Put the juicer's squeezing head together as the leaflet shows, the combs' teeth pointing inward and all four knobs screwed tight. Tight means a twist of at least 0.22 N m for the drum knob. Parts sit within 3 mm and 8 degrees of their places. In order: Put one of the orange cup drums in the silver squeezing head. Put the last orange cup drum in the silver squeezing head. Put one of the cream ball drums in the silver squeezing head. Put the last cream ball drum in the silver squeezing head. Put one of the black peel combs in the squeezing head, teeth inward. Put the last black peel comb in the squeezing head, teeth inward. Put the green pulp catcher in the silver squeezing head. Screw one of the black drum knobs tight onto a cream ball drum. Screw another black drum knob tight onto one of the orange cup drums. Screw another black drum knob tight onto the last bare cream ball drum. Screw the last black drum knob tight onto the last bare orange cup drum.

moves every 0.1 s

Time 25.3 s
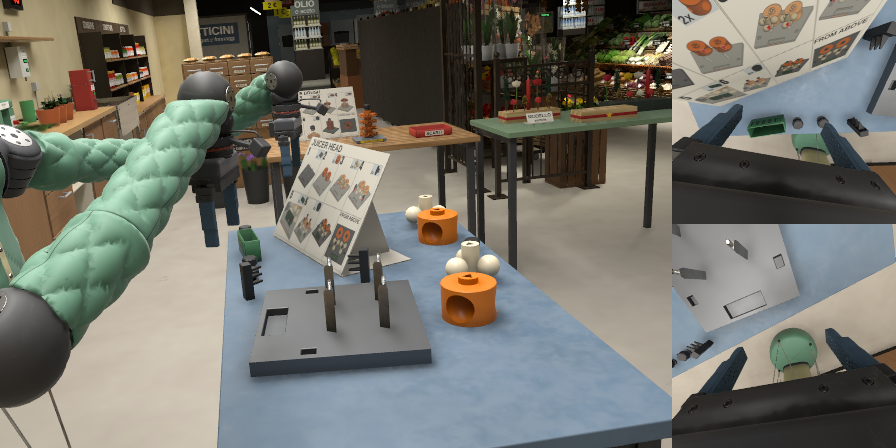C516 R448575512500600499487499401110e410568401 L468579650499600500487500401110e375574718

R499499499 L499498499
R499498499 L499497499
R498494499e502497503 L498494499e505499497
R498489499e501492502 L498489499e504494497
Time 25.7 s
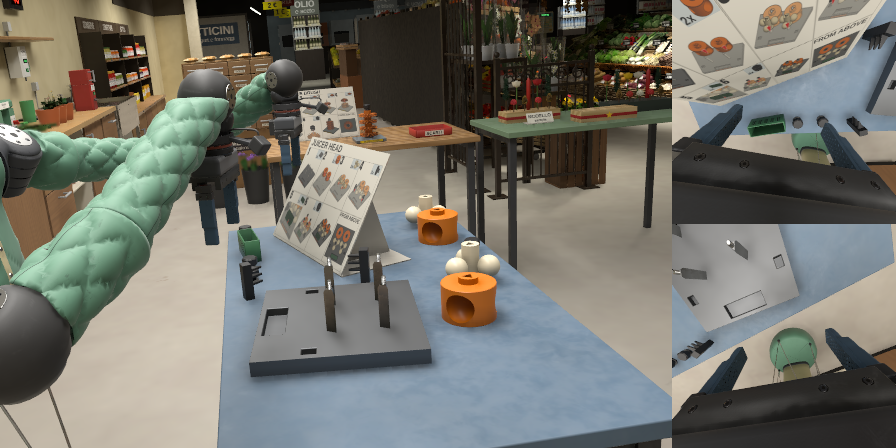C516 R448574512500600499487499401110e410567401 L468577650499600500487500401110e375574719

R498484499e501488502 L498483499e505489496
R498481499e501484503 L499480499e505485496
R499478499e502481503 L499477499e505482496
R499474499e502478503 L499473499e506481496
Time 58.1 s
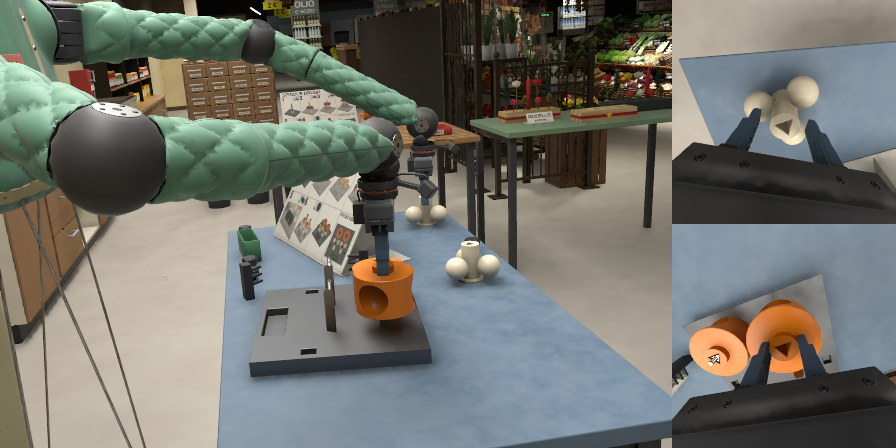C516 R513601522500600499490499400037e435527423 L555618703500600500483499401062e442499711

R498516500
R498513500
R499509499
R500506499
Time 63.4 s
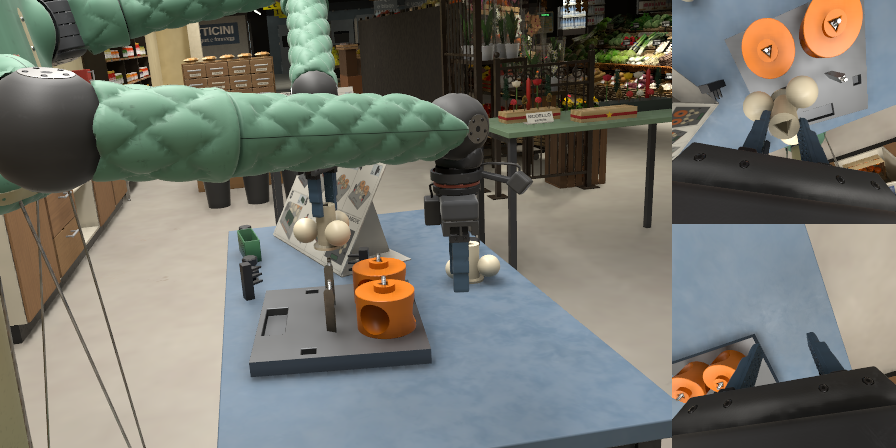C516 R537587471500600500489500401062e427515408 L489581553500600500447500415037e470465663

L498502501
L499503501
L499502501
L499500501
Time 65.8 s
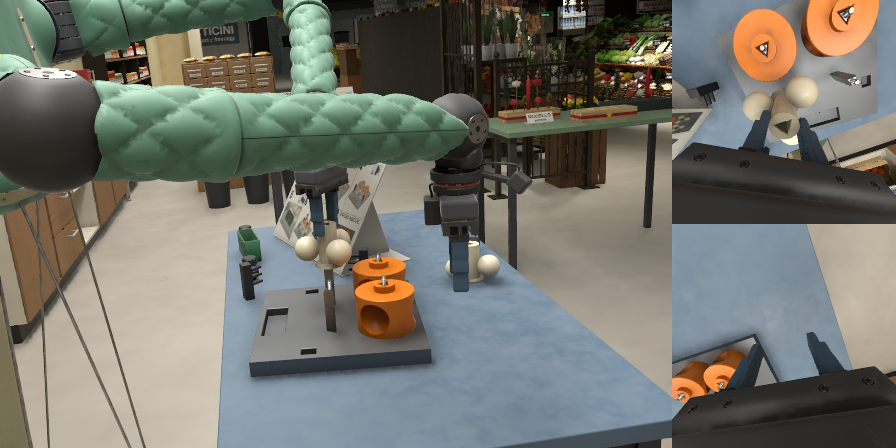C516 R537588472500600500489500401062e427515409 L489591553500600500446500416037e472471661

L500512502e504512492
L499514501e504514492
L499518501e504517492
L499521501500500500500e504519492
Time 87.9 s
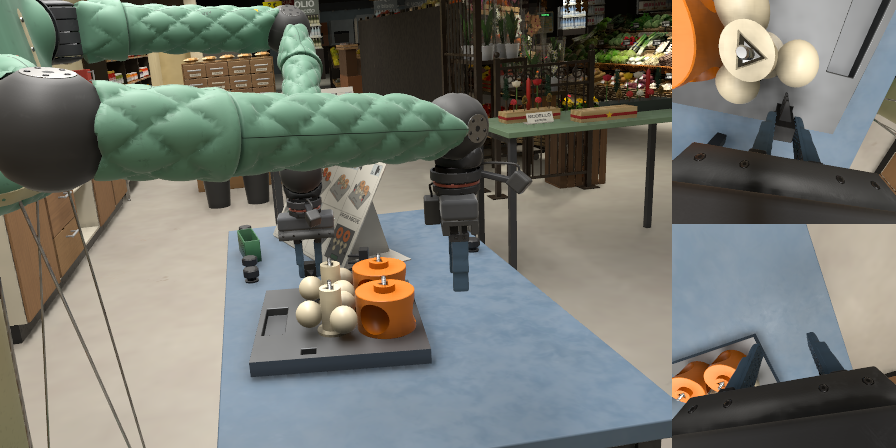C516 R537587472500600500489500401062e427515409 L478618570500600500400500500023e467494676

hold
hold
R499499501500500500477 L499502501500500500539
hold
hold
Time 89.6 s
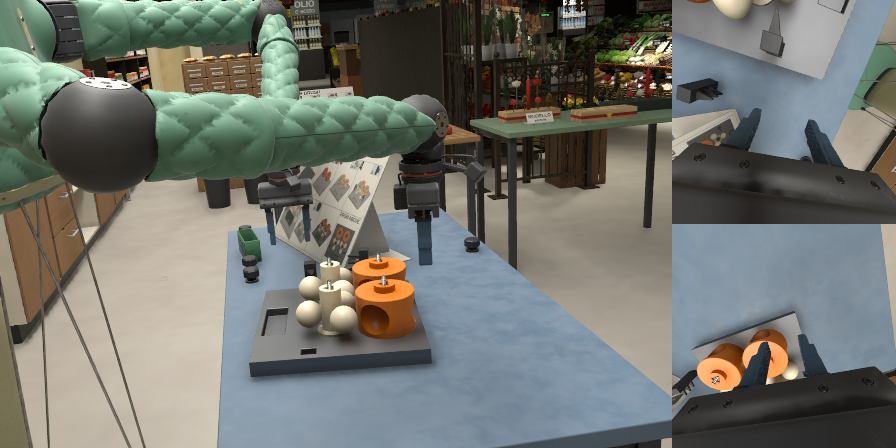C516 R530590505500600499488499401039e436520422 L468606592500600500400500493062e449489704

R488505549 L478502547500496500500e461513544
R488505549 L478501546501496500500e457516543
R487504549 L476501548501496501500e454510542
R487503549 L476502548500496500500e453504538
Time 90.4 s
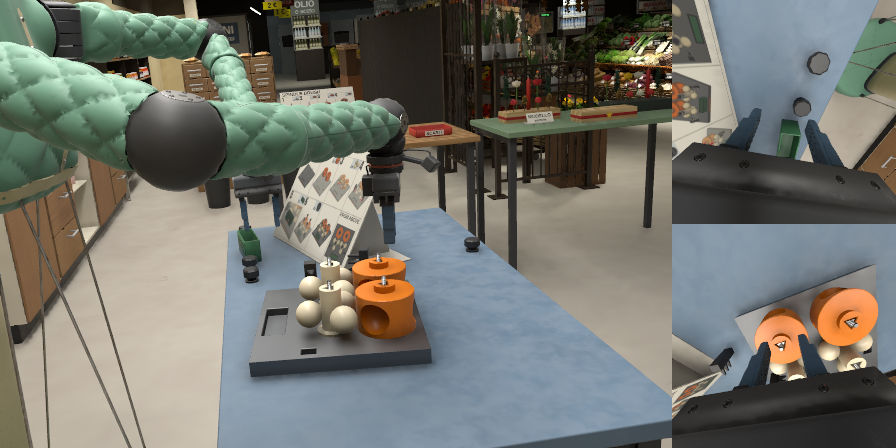C516 R518595553500600499488499401039e448526447 L446609638500600500402500479062e402495741

R488504549 L478502547500496500500
R489504548 L479500541500497500500
R489504547 L482499533501497500500
R489503548e509511545 L486499525501497500500
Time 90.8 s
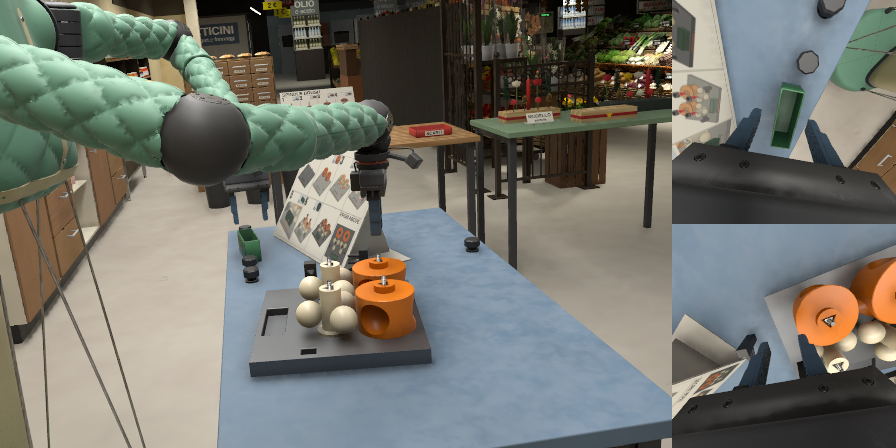C516 R513597575500600499488499401039e453529463 L437610656500600500403500474062e377494750

R489502549 L490499517
R489503543 L495499510
R490506534500501499500 L497499504
R492508524 L498498501
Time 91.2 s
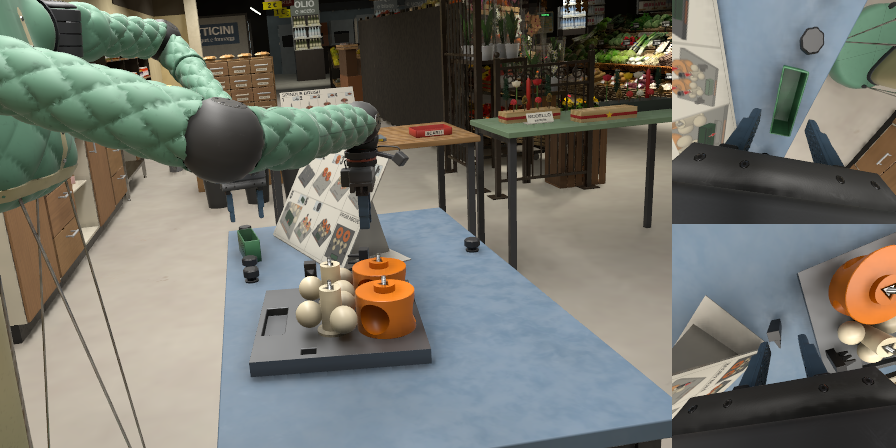C516 R508600594500600499488499401039e455532478 L435610662500600500404500473062e370493751

R494508514
R496506506
R498503501
R498500500
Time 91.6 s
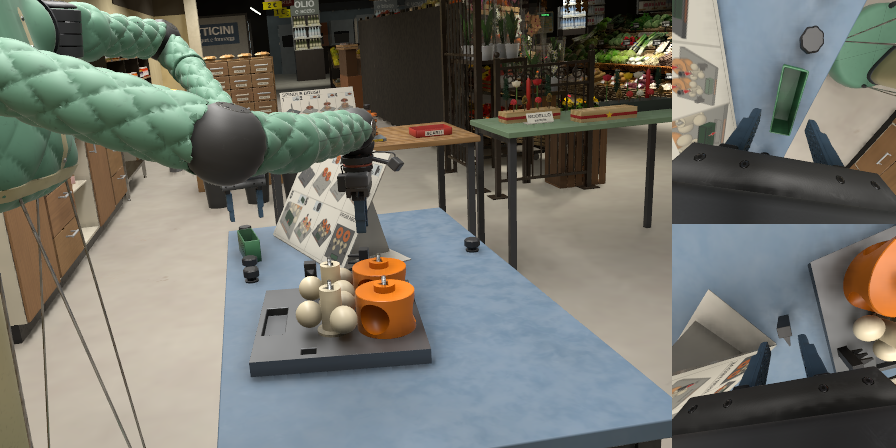C516 R507603598500600499487499401039e455534482 L435610662500600500404500473062e370493751

hold
hold
hold
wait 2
R499498497 L499498498
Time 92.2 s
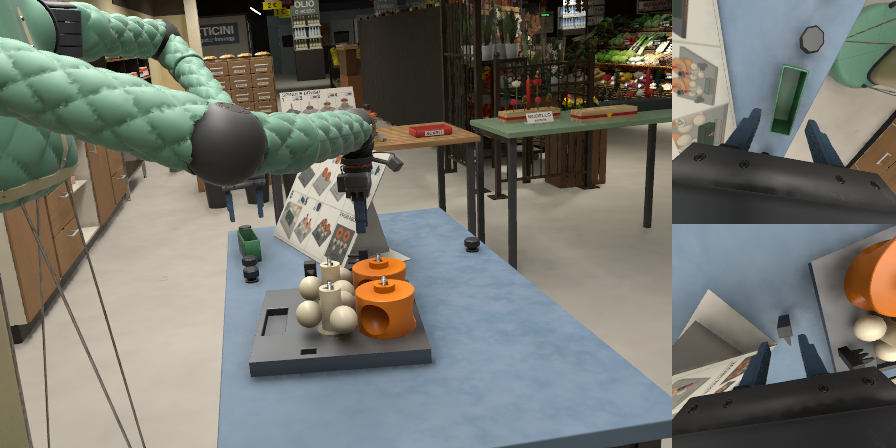C516 R507603598501600499488499401039e455534482 L435610662500600500404500473062e370493751

L499498497
hold
hold
hold
R499507499
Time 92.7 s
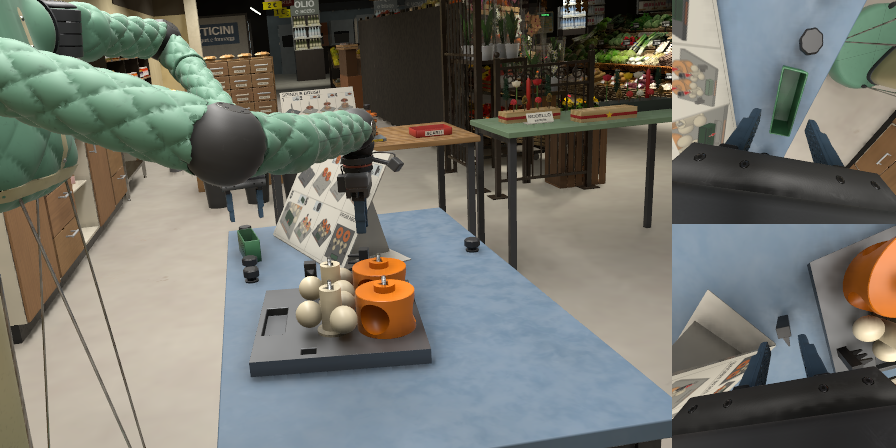C516 R507603598501600499487499401039e455534482 L435610661500600500404500473062e370493751

R500516498500501501500
R500524498
R500528498500501500500
R499527499
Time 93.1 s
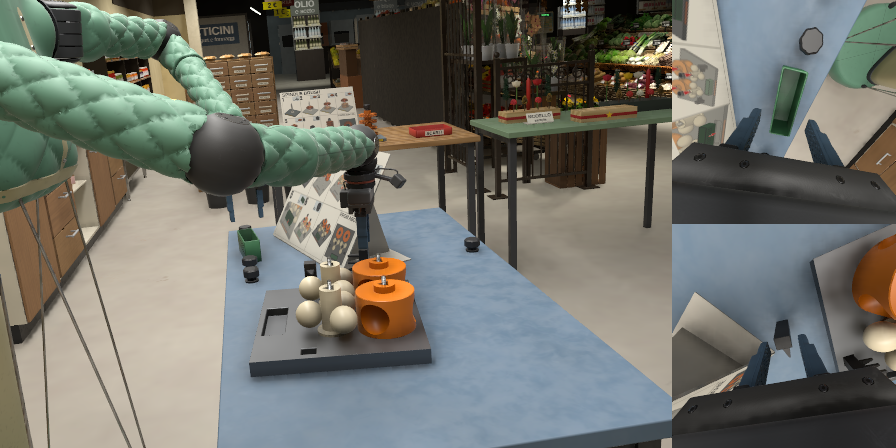C516 R507612597499600499487499401039e454538484 L435610661500600500404500473062e370493751

R499520500
R499513501
R498507500
R498502499
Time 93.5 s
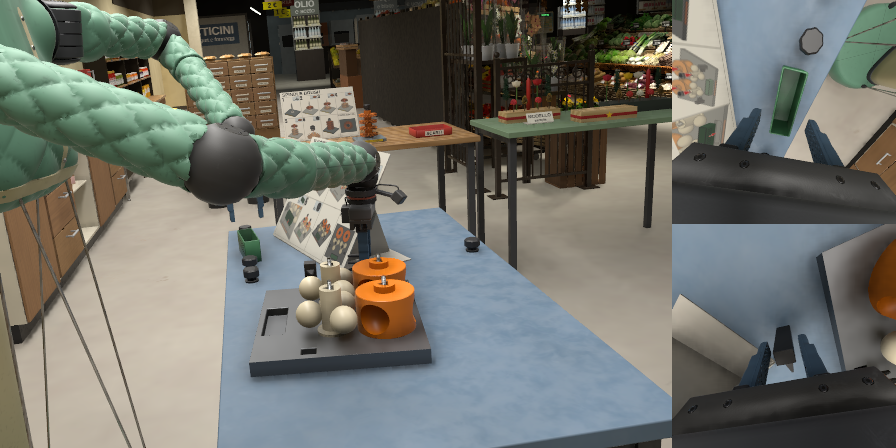C516 R507621598499600499486499401039e453541485 L435610661500600500404500473062e370493751

hold
hold
R499499499500500499461
hold
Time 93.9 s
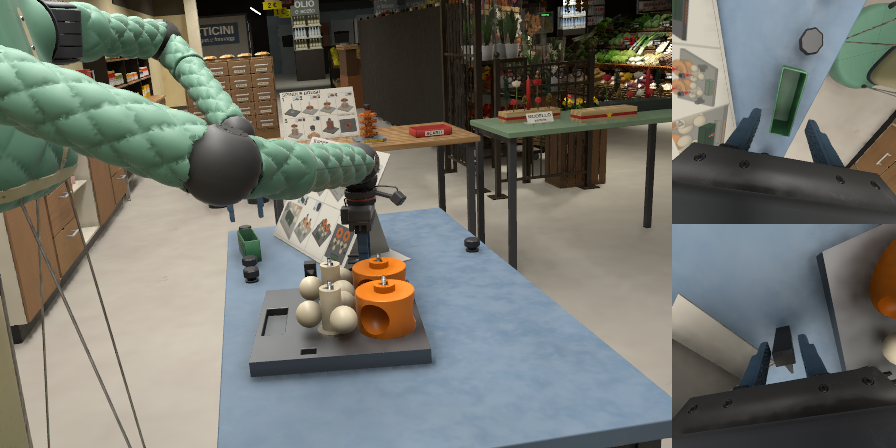C516 R507621598500600499486499401036e452541485 L435610661500600500404500473062e370493751

R499498499
hold
R499496499e499505507
R499484499
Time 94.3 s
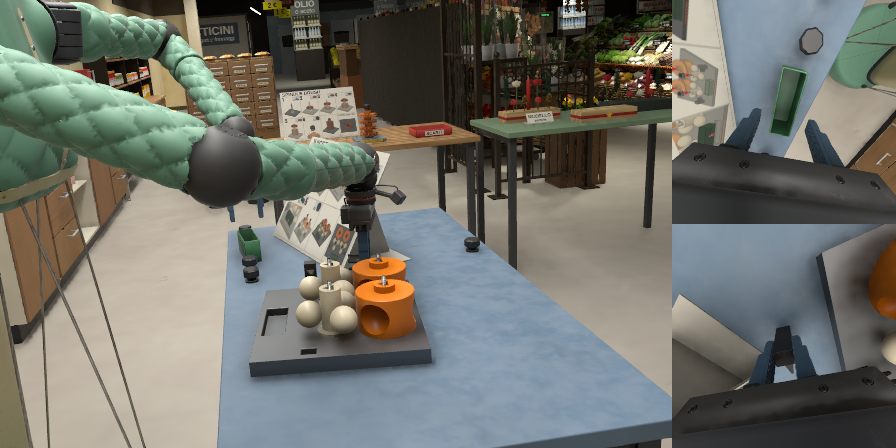C516 R507621598500600499486499401023e452542485 L435610661500600500404500473062e370493751

R498471498501501500500
R496460491501504500500
R492458481500507500500
R489461469500513500500
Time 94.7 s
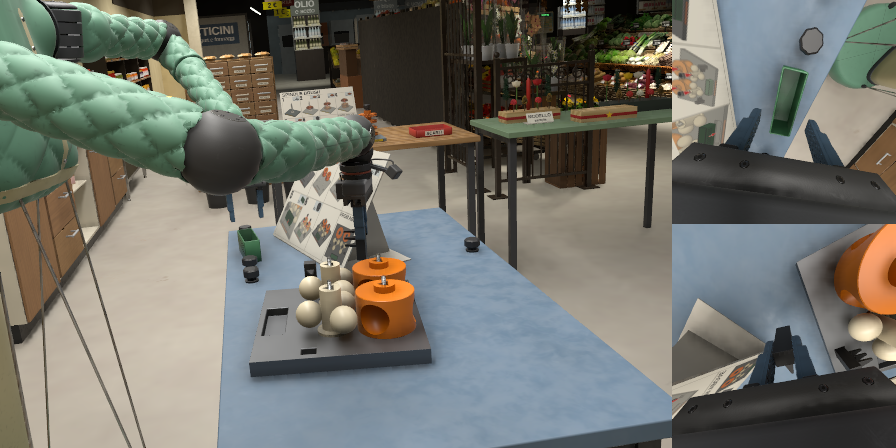C516 R506604592501600500478500402023e454536478 L435610661500600500404500473062e370493751

R486470460500517501500
R486473455500519501500
R486474455500519501500e489498463
R485474455500519500500e487499463
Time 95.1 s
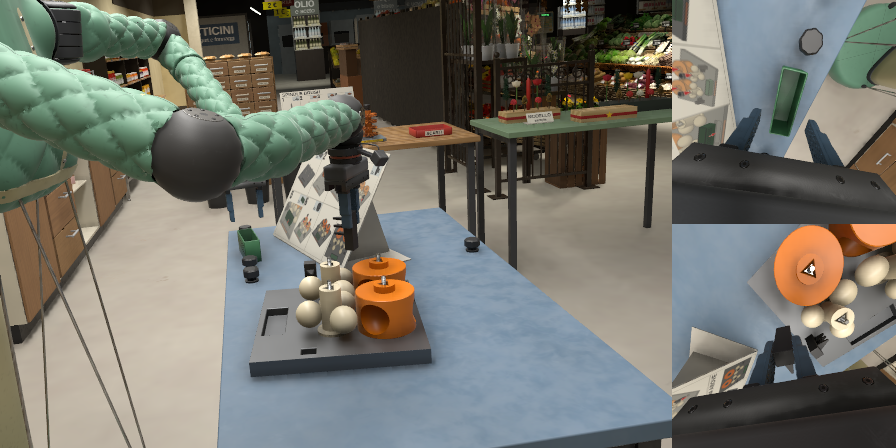C516 R500592573500600500451500413023e450533458 L435610661500600500404500473062e370493751

R484476457500519500500
R483480455500520501500
R482485452500521501500
R482491448500522500500
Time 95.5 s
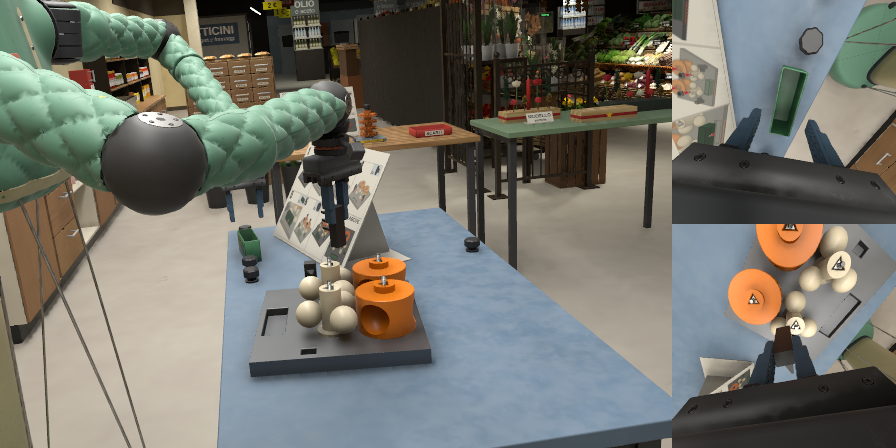C516 R493585552501600500427501432023e442531439 L435610662500600500404500473062e370493751

R483496447500522500500
R483500448500521501500
R484501449500521501500
R483500449500522500500
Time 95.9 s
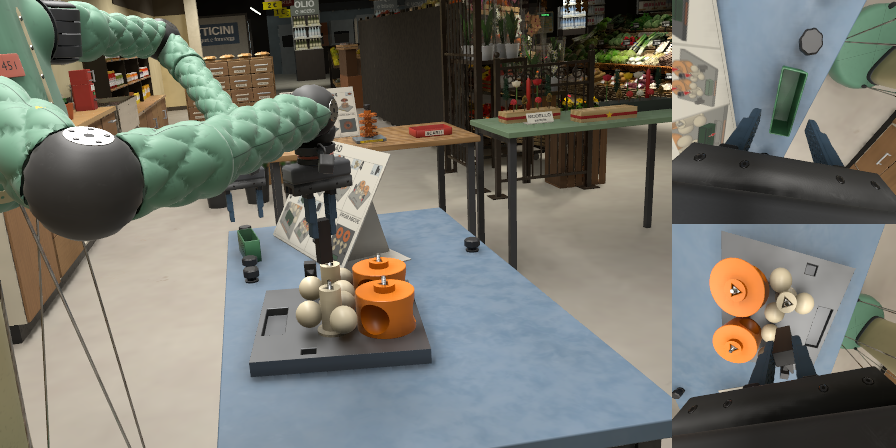C516 R487585529500600500409500459023e430532419 L435610661500600500404500473062e370493751

R483500450500522500500
R484506451499521501500
R485516455499519501500
R487530463500516500500
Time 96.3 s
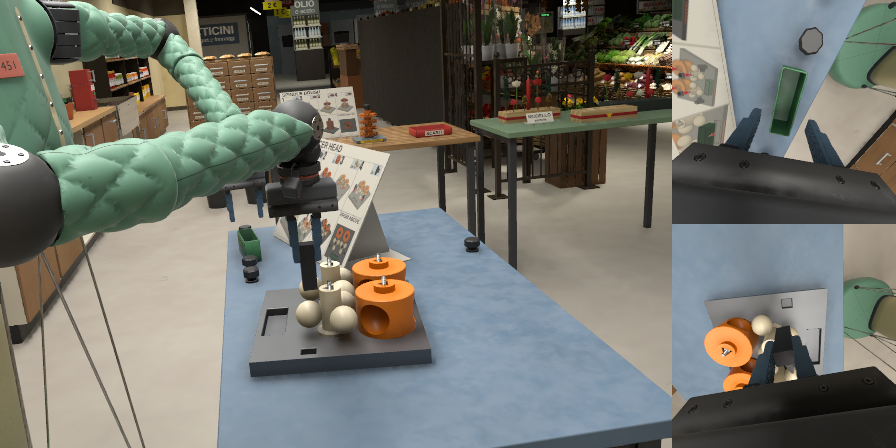C516 R481589511499600500401499486023e415533404 L435610661500600500404500473062e370493751

R491539474500511500500
R494538483500507500500
R497529490500504499500
R498520494
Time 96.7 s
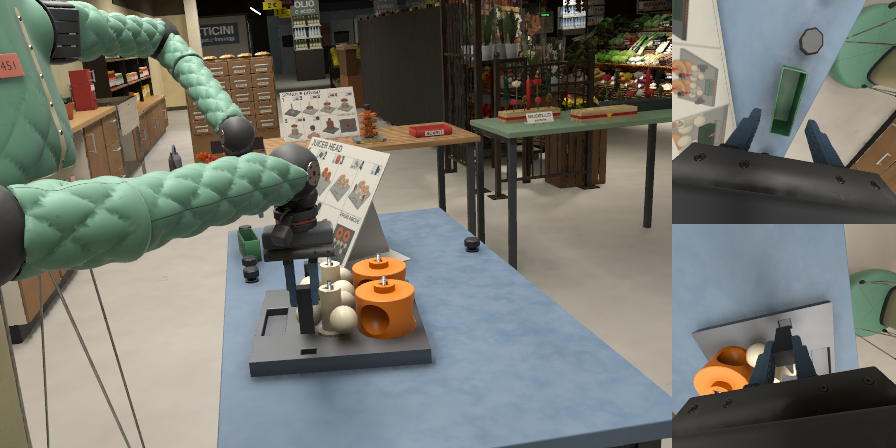C516 R479606502500600500400500499023e407538400 L435610661500600500404500473062e370493751

R498513498500501500500
R498507499
R498505499
R499503499
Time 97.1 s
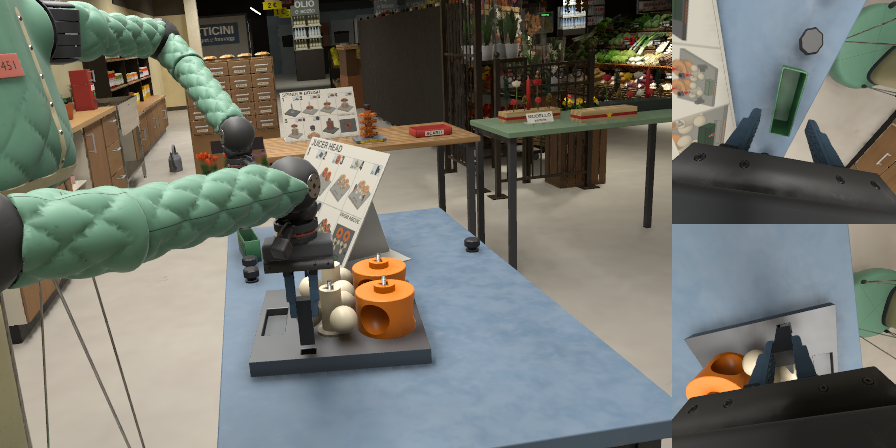C516 R479610502500600500400500500023e406540400 L435610661500600500404500473062e370493751

R499502499
hold
hold
R499499499
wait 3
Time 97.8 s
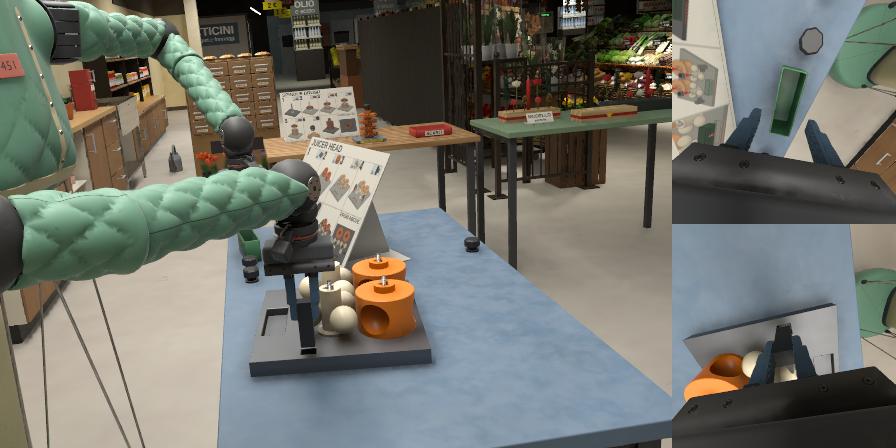C516 R479611502500600500400500500023e406541400 L435610661500600500404500473062e370493751

R499502500 L498506498500499500500
R499505501 L498514496
R499506501 L498521494
R499505500 L499524494
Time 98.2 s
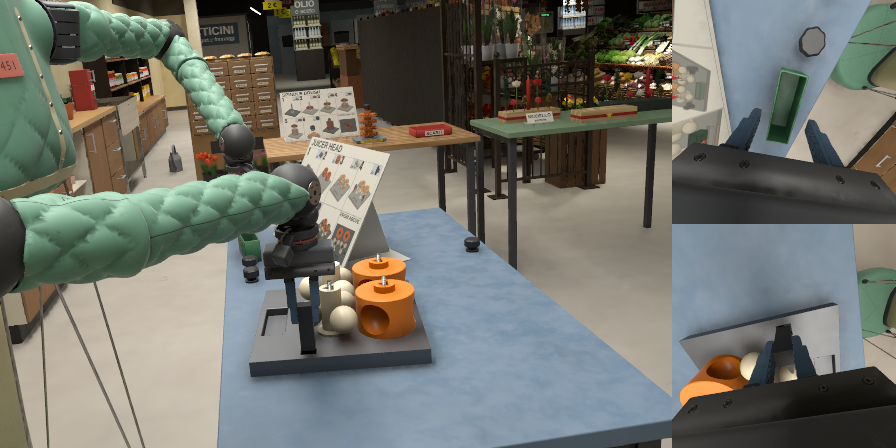C516 R479612502500600500400500500023e406542401 L434615660500600500404500472062e375494750

R499504500 L498523497
R499504499 L498518498
R498505499 L498513499
R498507499 L499507500
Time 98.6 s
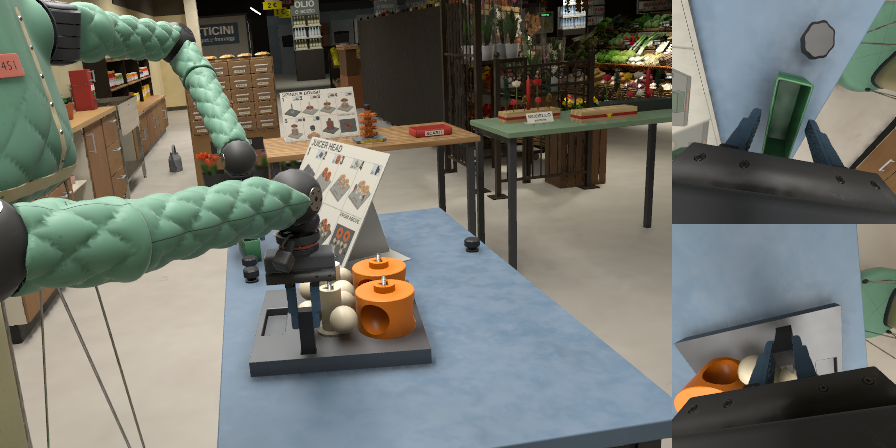C516 R479615503499600500400499500023e405543401 L434625659500600500404500472062e382497748

R499506500 L499502500
R499505499
R499504499
R499502500
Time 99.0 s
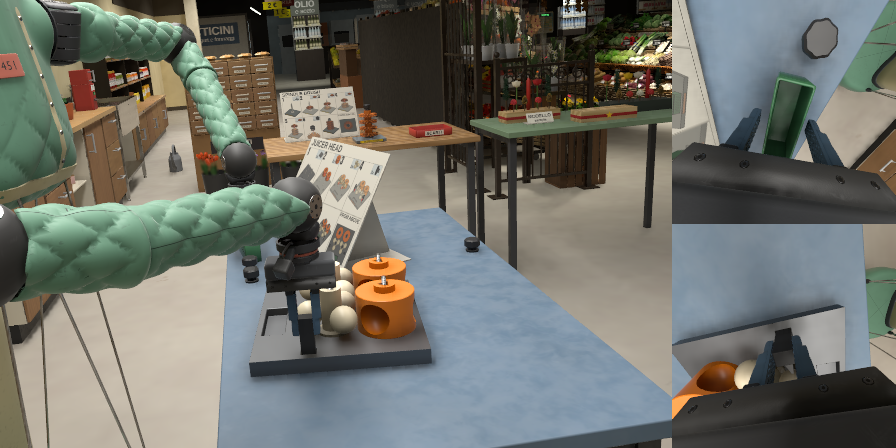C516 R479618503500600500400500500023e405544401 L434626660500600500404500472062e382497748

hold
hold
R499502499501500500539 L499499499500500500460
L499499499500500500460
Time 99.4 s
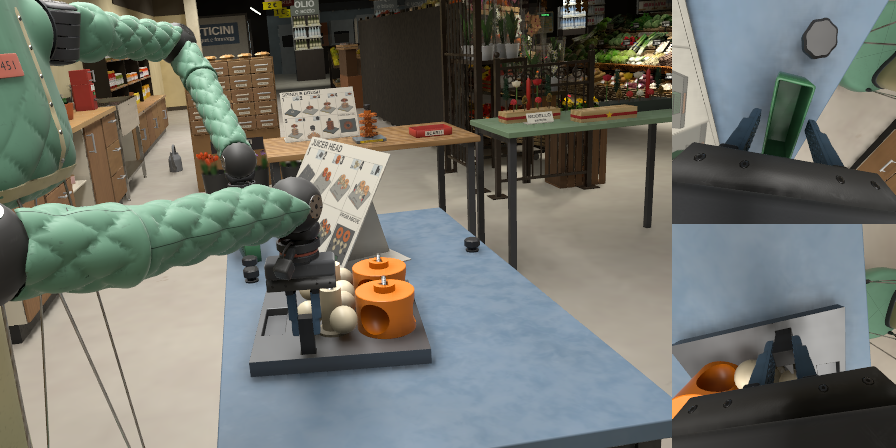C516 R479618503499600500400499500023e405544402 L434626660500600500404500472062e382497748

L499498499500500500460
L499498499500500500460
hold
R498498500
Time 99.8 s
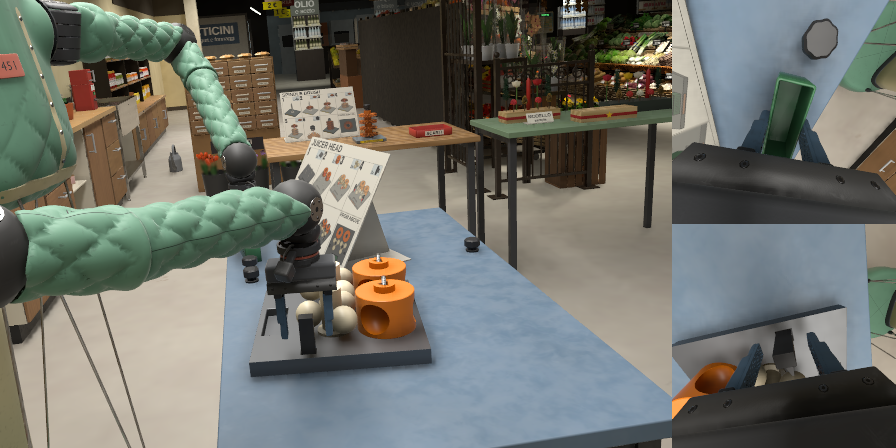C516 R479619503499600500400499500062e405544402 L434626659499600500404499472039e382497748

R498492500 L499491499
R499481499 L499478497
R500470496500498500500 L501470487
R500462491500494500500 L505468472500502500500
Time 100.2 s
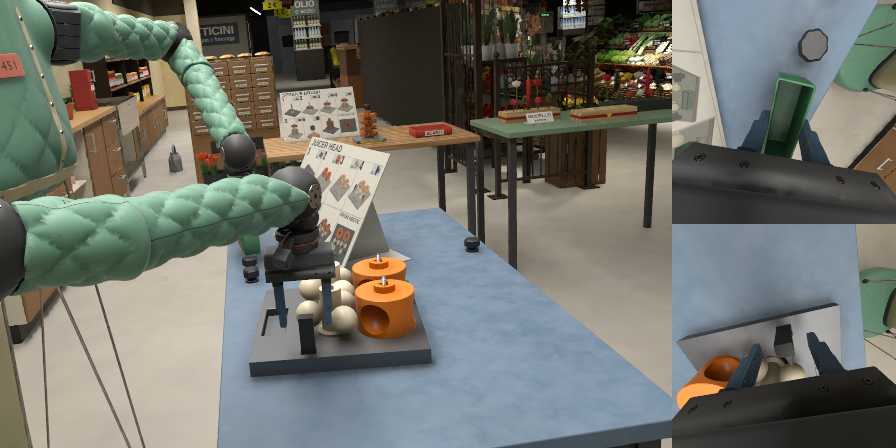C516 R479614503500600500400500499062e405541400 L434620659500600500404500472039e379496749

R503461481500488500500 L508475458500503500500
R507466471500481500500 L511487450500503500500
R509471465500476500500 L510495447500503500500
R508473462500475500500 L509497446500504500500e563511468
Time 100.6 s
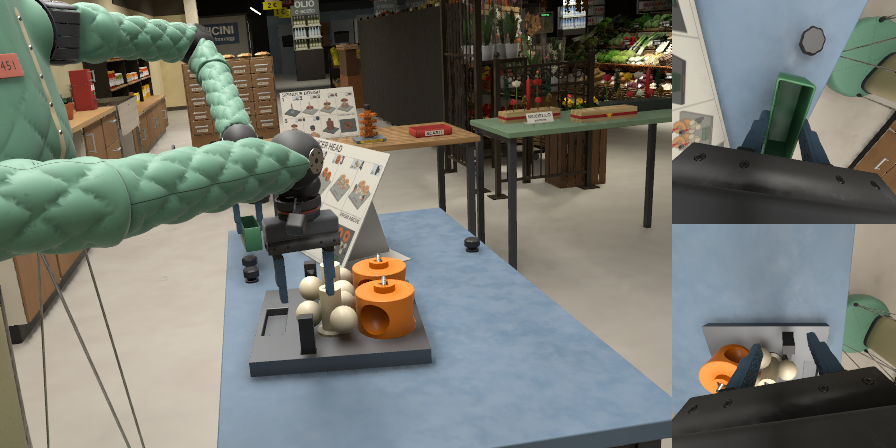C516 R482597491500600500404500472062e403531393 L440612637499600500403500476039e399499742

R505476466500477500500 L508496448500504500500e561509465
R503480474500482500500 L509496450500503500500e556510464
R501484482500487500500 L510497448500503500500e556511460
R501491489500493500500 L511499447500504500500e555511456
